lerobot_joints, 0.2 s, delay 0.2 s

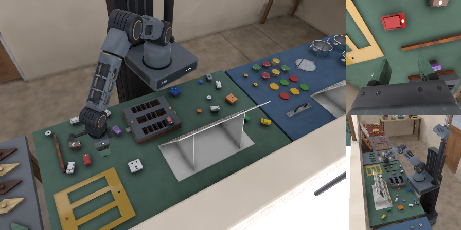R joints 63 52 82 0 46 42, 306 -474 81, 0 1 -100, -97 26 0, 64. Torso joints 568. Base. Camera 837 -615 919, -45 44 -78, 65 76 6
{"j1.pos": 62.7, "j2.pos": 51.8, "j3.pos": 82.4, "j4.pos": 0.4, "j5.pos": 46.1, "j6.pos": 42.2, "grip.pos": 68, "t1.pos": 568.3, "forward.pos": 0.0, "left.pos": 0.0, "turn_left.pos": 0.0}

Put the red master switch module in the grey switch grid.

{"j1.pos": 66.3, "j2.pos": 61.8, "j3.pos": 65.0, "j4.pos": 0.1, "j5.pos": 53.4, "j6.pos": 39.5, "grip.pos": 68, "t1.pos": 568.4, "forward.pos": 0.1, "left.pos": 0.0, "turn_left.pos": 0.0}
